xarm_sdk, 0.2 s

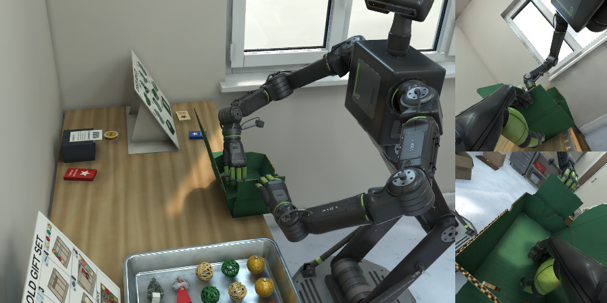R 473 -73 817, 0 0 -100, 1 100 0, 42, tips 15 18 124, 21 76 125, 4 75 125, -13 76 122, -28 78 110. L 428 176 913, 4 -71 -71, -4 71 -71, 63, tips 15 -7 125, 21 -85 126, 4 -85 125, -13 -86 122, -27 -88 109. Base. Camera 806 1357 1791, -17 -85 -51, -98 19 2
right.set_servo_cartesian([472.9, -73.1, 817.3, 179.8, 0.3, 179.7])
right.set_gripper_position(376)
right.move_thumb(15.1, 18.1, 124.1)
right.move_index(20.9, 75.8, 125.2)
right.move_middle(4.5, 75.4, 125.0)
right.move_ring(-12.7, 76.1, 121.8)
right.move_little(-27.9, 78.1, 109.6)
left.set_servo_cartesian([427.6, 175.6, 913.1, -135.1, -0.2, -176.8])
left.set_gripper_position(553)
left.move_thumb(14.5, -7.5, 124.5)
left.move_index(20.8, -85.0, 125.5)
left.move_middle(4.0, -85.0, 124.8)
left.move_ring(-12.9, -86.0, 121.5)
left.move_little(-27.4, -88.2, 109.5)
base.move(0.0, 0.0, 0.0)

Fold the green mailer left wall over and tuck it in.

right.set_servo_cartesian([470.0, -74.3, 804.5, 180.0, 0.0, 179.8])
right.set_gripper_position(371)
right.move_thumb(15.3, 19.6, 124.6)
right.move_index(21.6, 77.1, 125.7)
right.move_middle(4.5, 75.5, 125.0)
right.move_ring(-12.6, 76.1, 121.1)
right.move_little(-27.6, 77.5, 109.6)
left.set_servo_cartesian([429.9, 158.8, 916.0, -135.1, -0.2, -176.9])
left.set_gripper_position(556)
left.move_thumb(14.7, -7.7, 124.6)
left.move_index(20.8, -85.1, 125.5)
left.move_middle(4.1, -87.0, 124.8)
left.move_little(-27.4, -88.3, 109.4)
base.move(-0.1, 0.1, 0.0)
